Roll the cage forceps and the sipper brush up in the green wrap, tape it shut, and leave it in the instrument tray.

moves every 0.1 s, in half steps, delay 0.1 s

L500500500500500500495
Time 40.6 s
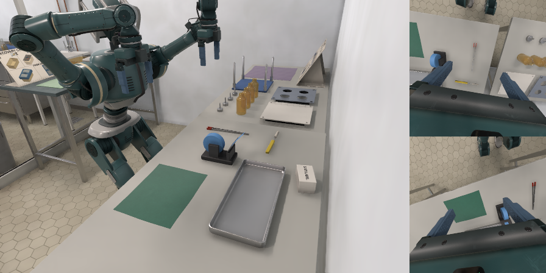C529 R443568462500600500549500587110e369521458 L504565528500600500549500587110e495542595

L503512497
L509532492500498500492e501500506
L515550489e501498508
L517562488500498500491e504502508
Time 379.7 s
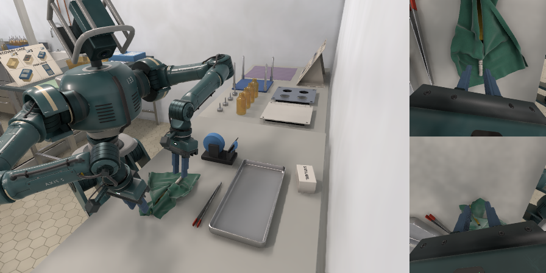C529 R449633390512596527409500540029e370591362 L474633427490598484419501558024e515564501

R501502513490500504500 L497498500498472504496
R502502514490500504500 L499500501498472504500e500490506
R502502514493500504500 L499500501498474504500
R500502508494500503500 L499500501499484501500
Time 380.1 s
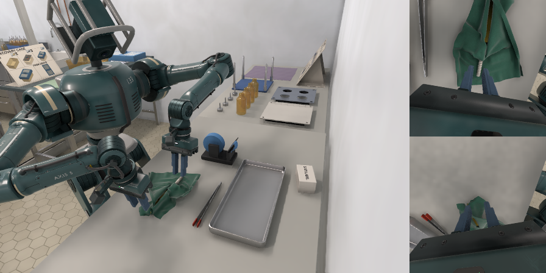C529 R450633392510597521409500541029e373590362 L474633427491598481410500543020e515562502

R500500503499500501503
L500500500500498500500
R500500500500500500496
hold
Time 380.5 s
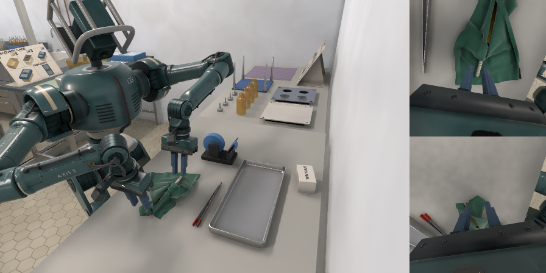C529 R450633393509598520409500541031e373590362 L474633427491598480408500540020e515562502

hold
R497506503 L499506501500500500503
R494512508 L496512504
R492516510 L494516505500500500496
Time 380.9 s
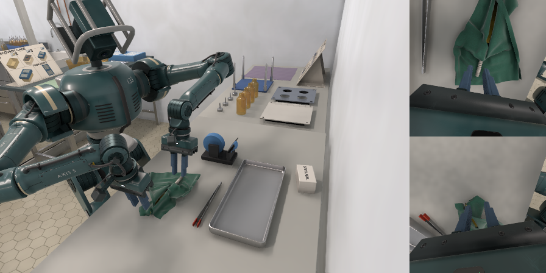C529 R449634393509598520409500540028e373591362 L473634427491598480408500540023e515563502

R492516510 L493516504
R497514506500500500503 L494516503
R500512503 L497514503500500500506
R500514500 L501514501
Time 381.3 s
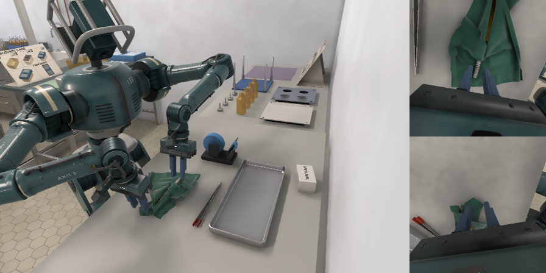C529 R448637395509598520409500541031e372592362 L472637428491598480408500540023e515564501

R499516501500500500495 L501514501
R499516499 L500514500
R500512500 L500512500
R500506500 L500508500
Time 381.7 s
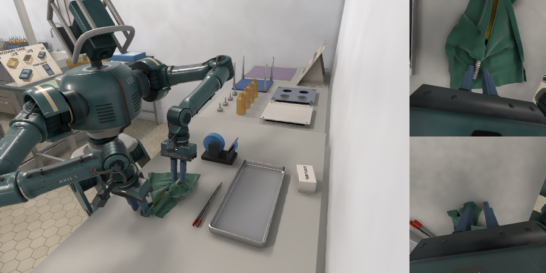C529 R448640395509598520409500541026e372593362 L472640428491598480408500540019e515566501

hold
hold
hold
hold
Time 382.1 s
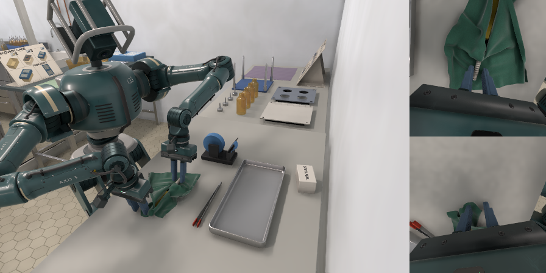C529 R448640395509598520409500541026e372593362 L472640428491598480408500540019e515566501

hold
R500500500500500500474 L500500500500500500490
L500500500500500500490
L500500500500500500493
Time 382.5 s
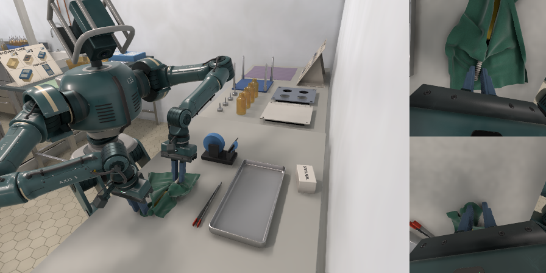C529 R448640395509598520409500541012e372593362 L472640428491598480408500540011e515566501

L500500500500500500494
L500500500500500500495
L501500499500500500495
hold
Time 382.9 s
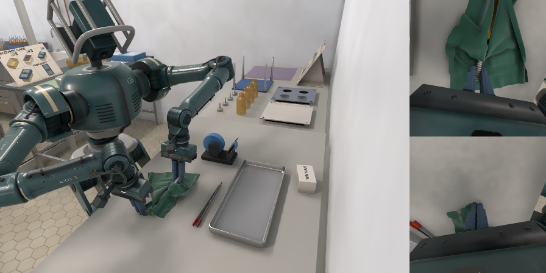C529 R448640395509598520409500541002e372593362 L472640428491598480408500540010e515566501

hold
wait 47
R500500494 L500498500
R503500489
R505498485 L500496500
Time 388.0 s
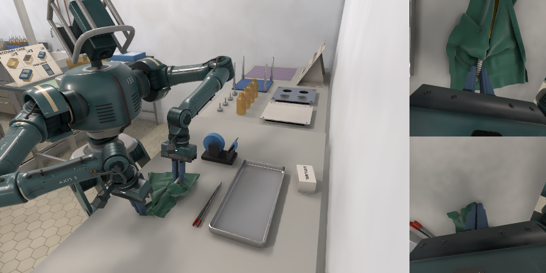C529 R448640393509598520409500541002e371593362 L472640428491598480408500540010e515566501

R506496483
R505494482 L499496499
R505496479
R504496480 L499498499
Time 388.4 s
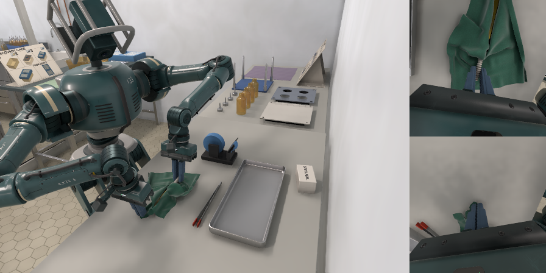C529 R449639390509598520409500540002e372593362 L472639428491598480408500540010e515566501

R505496482 L500498500
R505496485 L500496500
R502498487
R500498492
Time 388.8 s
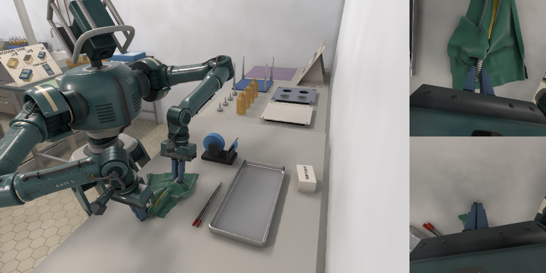C529 R450639387509598520409500540002e372592362 L472639428491598480408500540010e515565501

hold
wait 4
R502500496
R502500490
R502500487
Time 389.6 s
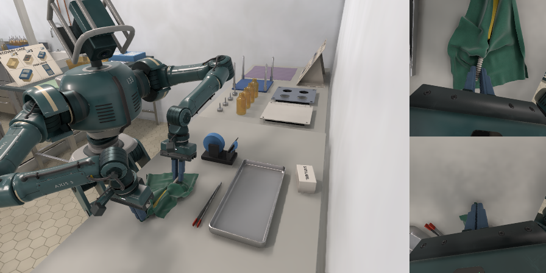C529 R450639386509598520409500540002e372592362 L472639428491598480408500540010e515565501

R501500489
R500500492
hold
hold
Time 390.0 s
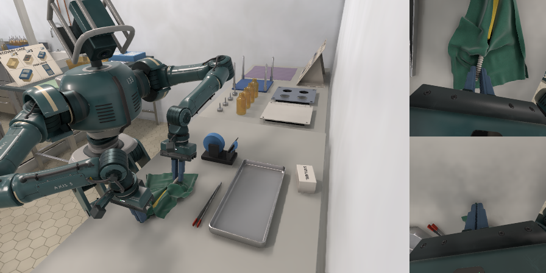C529 R451639385509597520409500540002e372592362 L472639427491598480408500540010e515565501

hold
hold
hold
R499500493
R501500489
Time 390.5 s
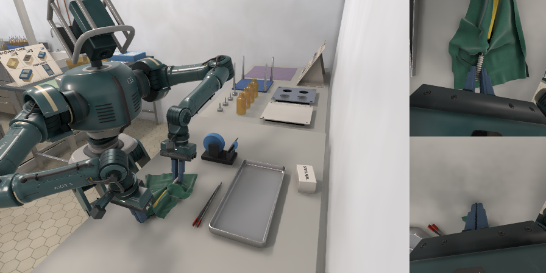C529 R451639384509597520408500540002e372592362 L472639427491597480408500540010e515565501

R501500486
R501500486
R499500487
hold
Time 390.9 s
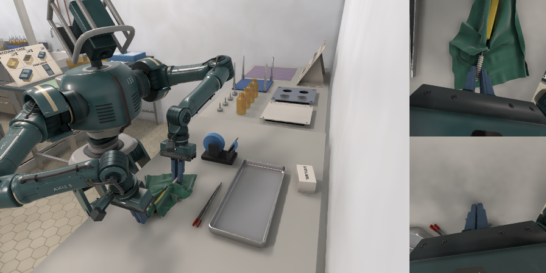C529 R452639384510597522408500540002e372592362 L472638426490597478408500540010e515565501

hold
R494500487
hold
L508504515506500497500
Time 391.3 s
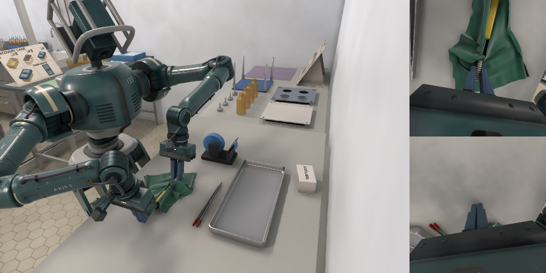C529 R452639384510597522408500540001e372592362 L471638426490597477408500540010e515566501

hold
hold
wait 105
R494500487
R493500493
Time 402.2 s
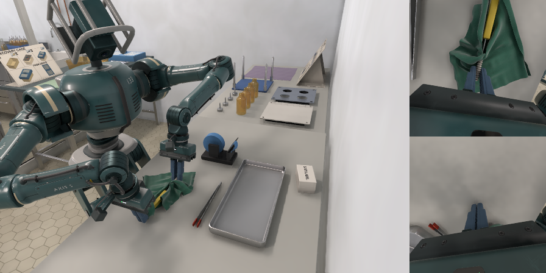C529 R452639385510597523408500540001e372593362 L471638426490597477409500541010e515566501

R496500496
R496498496
R490496495e496488498
R485494498
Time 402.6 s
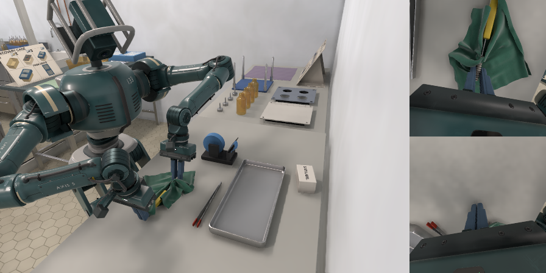C529 R452638387510597522408500540001e373592362 L472638426490597478409500541010e515565501

R482492501
R480494499
R481494491
R476494476
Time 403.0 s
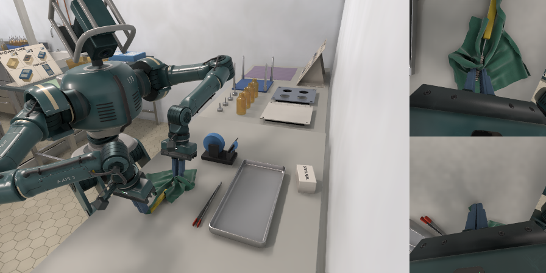C529 R451636392511597523408501539000e372591362 L472639428490597480409499541010e515565501

R474494475
R474492475
R470492467
R471492465
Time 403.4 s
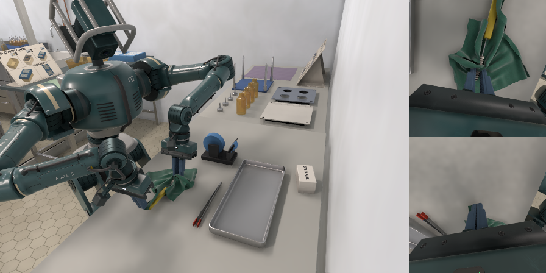C529 R450635394512596524408502539000e370591362 L472639429490598480410499543011e515565502

R469494472
R469496477
R475498499
R479498503
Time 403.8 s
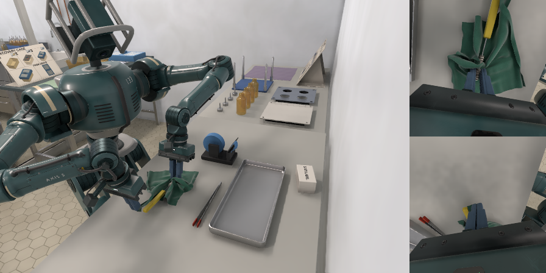C529 R445634392511597523409501540000e367590361 L471638426489597477409499542010e515565501

R477500502
R476500500
R477498502
R477498502
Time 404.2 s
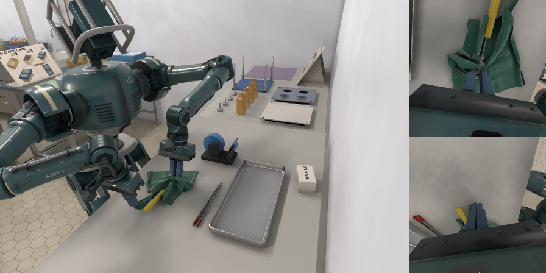C529 R443633395511597522409501540000e366590362 L471638426489597478409499542010e515566501

R479502503
R480506505
R481508506
R483510508
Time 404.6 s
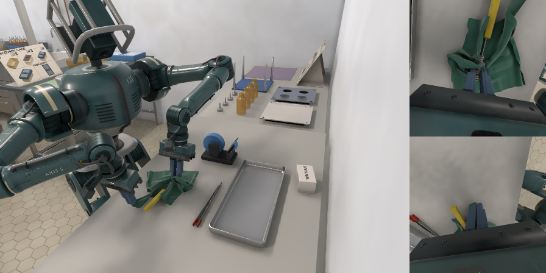C529 R441634399511597521409502540000e365590362 L471638427489597478409499542010e515566501

R483512508
R481512506
R483510505
R483508505
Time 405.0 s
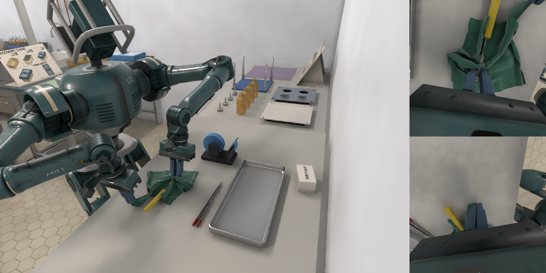C529 R440636401511597521409502541000e364591362 L471639427489597479409499542010e515566501

R486506502
hold
hold
R489502494
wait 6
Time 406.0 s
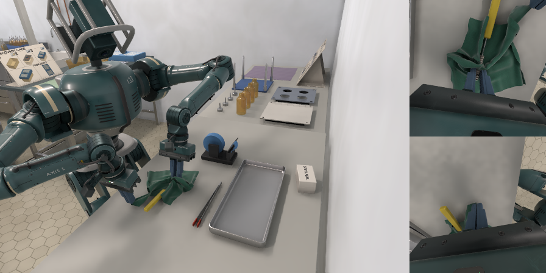C529 R439637402511597521409502541000e364591362 L471639427489597479409499542010e515566501

hold
hold
hold
hold
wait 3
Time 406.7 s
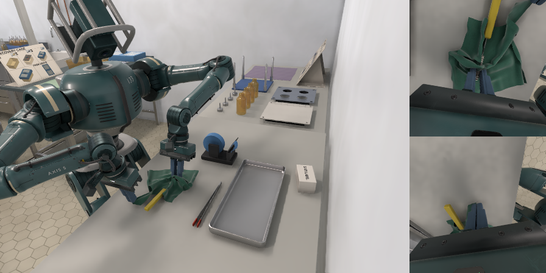C529 R440636404512597522408502540000e365591362 L471639430489598482410498543010e515566502

hold
hold
hold
hold
hold
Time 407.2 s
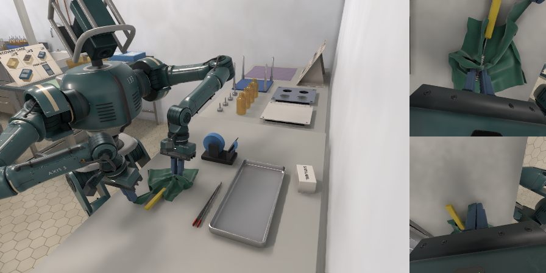C529 R440637403513597522409503540000e364592362 L471639430489598482410497543010e515565501

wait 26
R481504482
R487504485
R492504488
R499504493
R502502496
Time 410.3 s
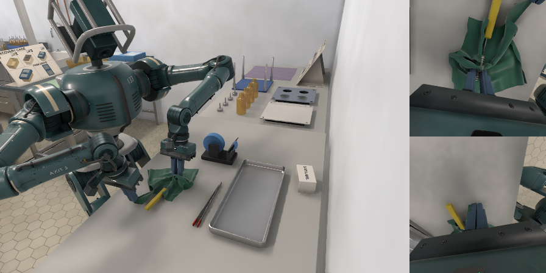C529 R441637404512597522409502540000e367592362 L471639430489598482410498543010e515565501

R502502496
R502502496
hold
hold
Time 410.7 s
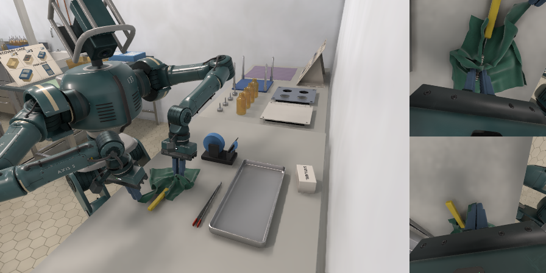C529 R444637405511597521409502541000e370592362 L473639431491598484409498541010e515565501

hold
hold
hold
hold
hold
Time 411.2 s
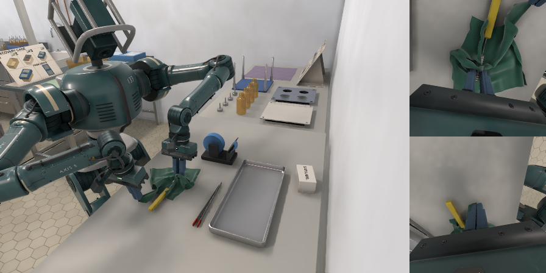C529 R444637405511597521409501541000e370592362 L473639431491598484409498541010e515565501

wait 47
R486504488
R482504484
R478504482
R477502483
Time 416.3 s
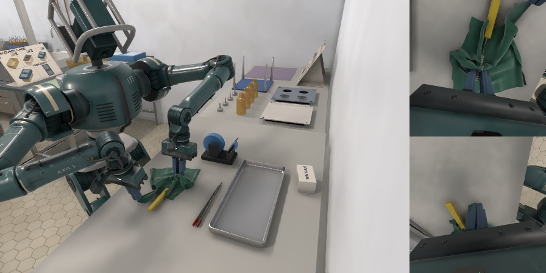C529 R443637405511597521409502540000e369592362 L472639431491598483409498542010e515565501

hold
hold
R485504487
hold
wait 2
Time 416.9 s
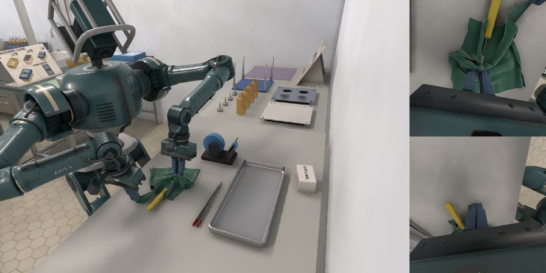C529 R442637404511597521409502540000e367592362 L472639430490598483409498542010e515565501

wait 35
R488498487 L502492479
R488492487 L502486479
R489486488 L502478479
R491486490 L502476479
R491486490 L502476479
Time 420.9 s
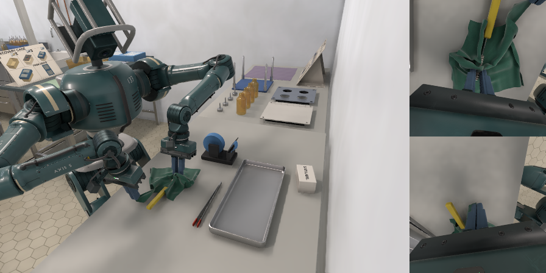C529 R443635404511597521409502541000e368591362 L472637430490598483409498542010e515564502

R491490490 L502480479
hold
R488500489
hold
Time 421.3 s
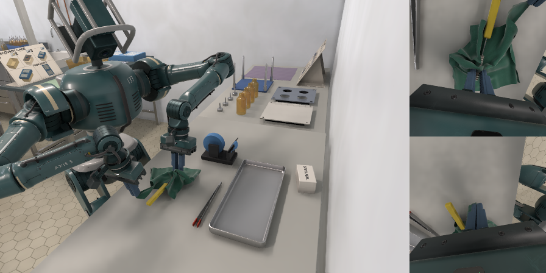C529 R443632405511597521409502541000e369591362 L472634431491598484409498542010e515563502

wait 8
L498494477492496500504
hold
hold
L507502499
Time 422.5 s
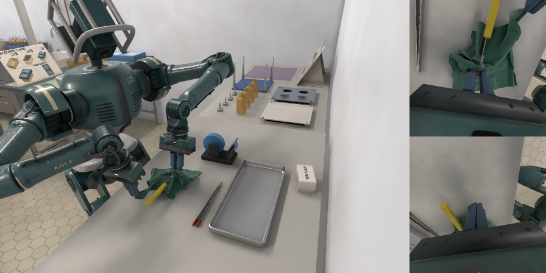C529 R442633403511597521409501541000e369591362 L471633427490597480409499541011e515563501

hold
hold
hold
hold
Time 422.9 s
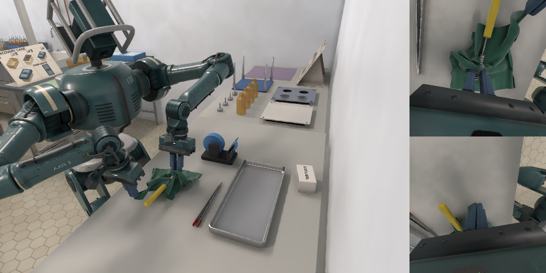C529 R442633404510597521409501541000e369591362 L471633427490597479409499541011e515563502

hold
hold
hold
hold
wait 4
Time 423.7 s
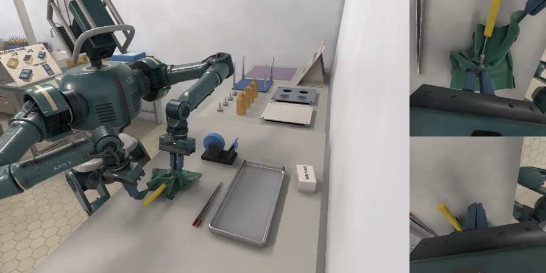C529 R442633404510597521409501541000e369591362 L471633427490597479409499541011e515563502

hold
hold
hold
hold
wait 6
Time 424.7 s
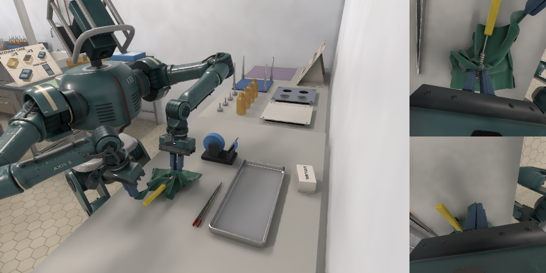C529 R442633404510597521409501541000e369591362 L471633427490597479409499541011e515563502

hold
hold
hold
hold
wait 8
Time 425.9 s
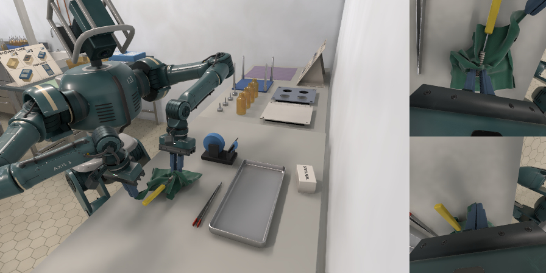C529 R442633404510597521409501541000e369591362 L471633427490597479409499541011e515563502

hold
hold
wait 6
R500502500
R503502503
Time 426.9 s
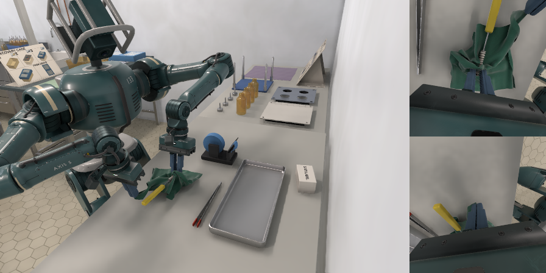C529 R442633404510597521409501541000e369591362 L471633427490597479409499541011e515563502

R506504503
R506504503500500503514
R503504503500500503507
L504500502501500499500
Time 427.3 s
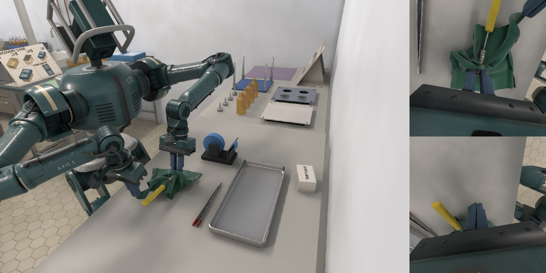C529 R444633404509597520409500541010e372591362 L472634428491598480408500540011e515563502

hold
R500500500500500500509
hold
hold
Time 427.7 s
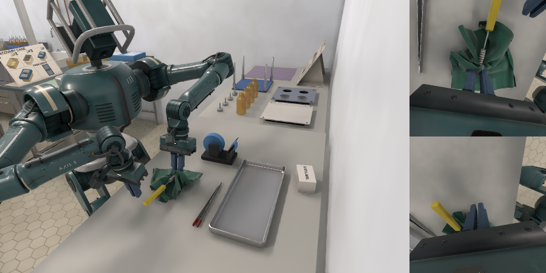C529 R444633405509598520409500541010e372591362 L472634428491598480409500541011e515563502

hold
R499500501500500500506
Re500492500
R500500500
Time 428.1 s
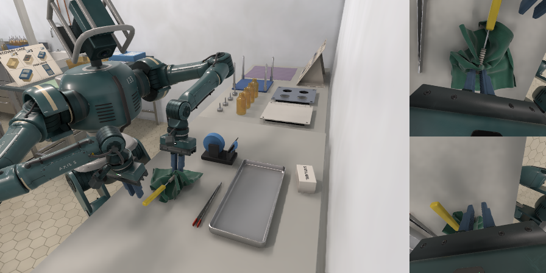C529 R443633405509598520409500541020e372591362 L472634428491598480409500541011e515563502

hold
hold
hold
hold
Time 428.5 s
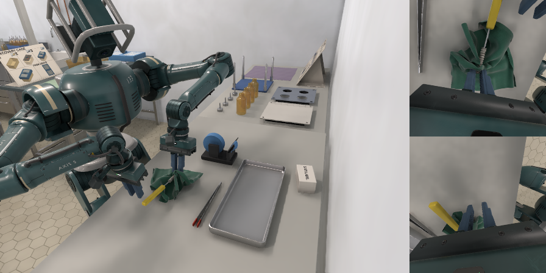C529 R444633405509598520409500541020e371590362 L472634428491598480409500541011e515562502

hold
hold
R499490499500500500505
R497482494500500500504
R499476490
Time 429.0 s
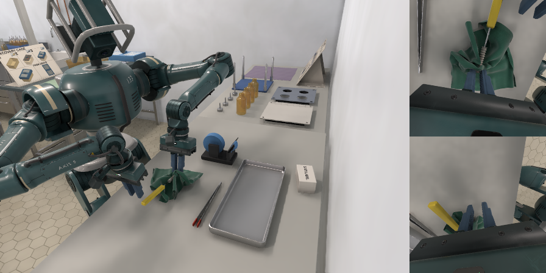C529 R443632404509597520409500541025e371589362 L472634428491598480409500541011e515562502

R498478489
R498478489
R499478490500500500503
R508484490504500499500
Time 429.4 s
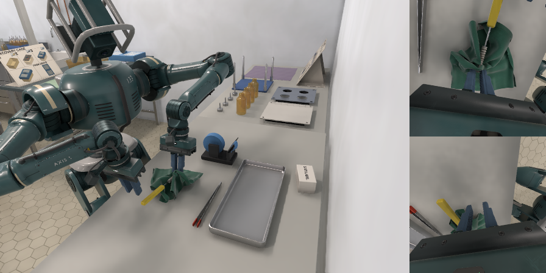C529 R443627402509597520409500541024e371588361 L472634428491598480409500541011e515562502

R516492491507500496500
R519498491510500496500
R520496492510500496500
R522496491509500495500
